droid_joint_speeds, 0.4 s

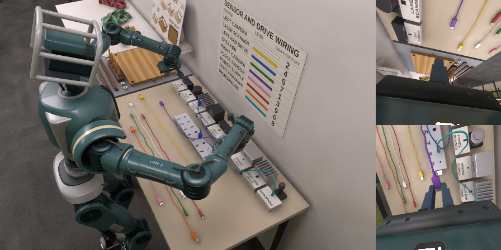R joints 88 52 -91 84 105 -79 -60, 517 -253 196, -2 31 -95, 100 1 -2, 16. L joints 101 43 -113 87 77 -96 -47, 518 353 200, 0 50 -86, -100 1 1, 0. Torso joints 439. Base. Camera -12 -936 1167, 33 64 -70, 89 -46 0

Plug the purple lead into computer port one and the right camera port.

[0.00, 0.00, 0.00, 0.00, 0.00, 0.00, 0.00, 1.00, -0.24, -0.24, -0.17, 0.04, -0.27, -0.06, 0.39, 0.78, 0.000, 0.000, 0.000, 0.000]
